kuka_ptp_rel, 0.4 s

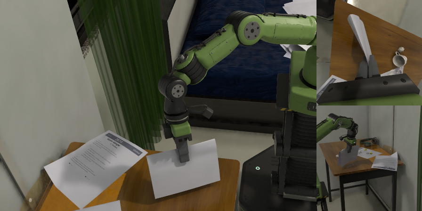R joints 60 62 21 56 1 58 11, 421 -399 884, 29 13 -95, 85 43 32, 6. Torso joints 180. Camera 1195 -177 1832, -70 -25 -67, -24 97 -11

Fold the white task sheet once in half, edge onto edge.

PTP_REL {A1 10.87, A2 4.07, A3 11.25, A4 5.60, A5 -8.38, A6 -8.33, A7 1.34}
GRIP(6.7)
